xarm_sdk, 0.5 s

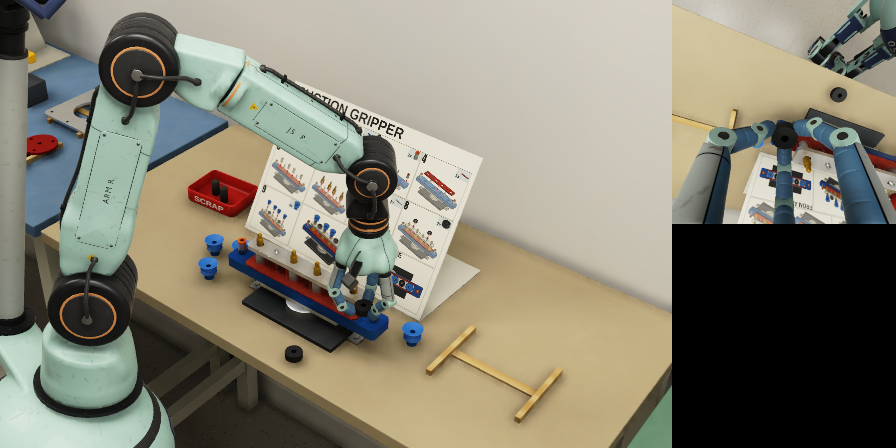R 315 -200 981, 0 0 -100, -10 99 0, 23, tips 0 -19 146, 18 10 146, -16 10 145. Base. Camera -428 -1112 1966, 49 65 -58, 81 -59 2
arm.set_servo_cartesian([315.2, -200.4, 980.6, 180.0, -0.2, -174.2])
arm.set_gripper_position(138)
arm.move_thumb(0.0, -19.2, 145.9)
arm.move_index(17.7, 10.1, 146.0)
arm.move_middle(-16.2, 9.7, 145.4)
base.move(0.0, 0.0, 0.0)

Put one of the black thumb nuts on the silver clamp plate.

arm.set_servo_cartesian([335.5, -105.9, 1002.3, 179.6, 0.1, -137.0])
arm.set_gripper_position(47)
arm.move_thumb(0.0, -7.5, 141.1)
arm.move_index(3.3, 0.4, 138.0)
arm.move_middle(-2.9, 3.4, 138.8)
base.move(0.1, -0.1, 0.0)
